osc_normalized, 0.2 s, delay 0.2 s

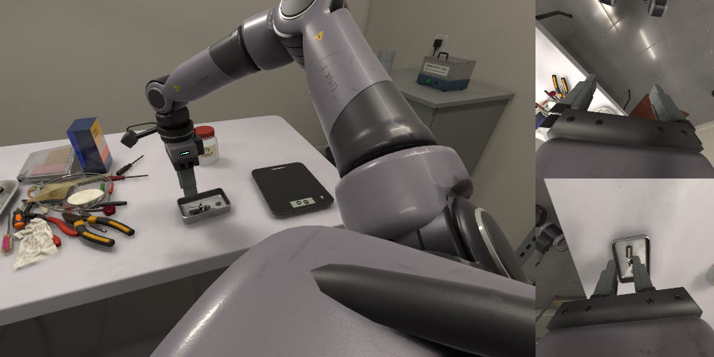R 481 -441 89, -1 0 -100, 82 -57 0, 29. L 403 -6 292, 0 0 -100, 0 100 0, 94. Camera 98 -80 434, 37 -75 -55, -89 -45 0

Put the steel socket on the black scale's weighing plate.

[0.009, 0.001, -0.028, -0.004, -0.008, -0.031, 0.38, 0.000, 0.000, 0.000, 0.000, 0.000, 0.000, -1.00]
